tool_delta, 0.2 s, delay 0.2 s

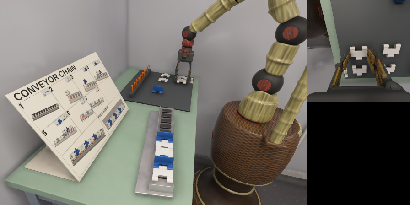R 212 442 1076, 0 100 0, -97 0 23, 57. Camera 485, 3 51 86, 100 -6 0

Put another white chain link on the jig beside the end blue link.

R521501449501500500487
